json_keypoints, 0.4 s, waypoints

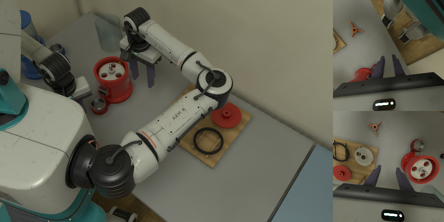R 479 -120 166, 1 0 -100, 25 97 1, 56. L 272 31 136, 0 0 -100, -75 67 0, 28. Base. Camera -147 -428 996, 53 19 -83, 33 -94 0
{"right": {"points": [478.5, -120.1, 286.5, 469.8, -156.2, 166.2, 488.9, -82.9, 166.7]}, "left": {"points": [272.3, 31.1, 255.8, 254.6, 46.6, 135.7, 290.1, 14.9, 135.8]}, "base": [0.0, 0.0, 0.000]}

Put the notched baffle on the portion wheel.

{"right": {"points": [443.8, -250.8, 193.3, 445.2, -288.6, 73.3, 442.6, -212.9, 73.3]}, "left": {"points": [272.2, 31.1, 255.8, 254.6, 46.7, 135.7, 290.1, 15.0, 135.8]}}
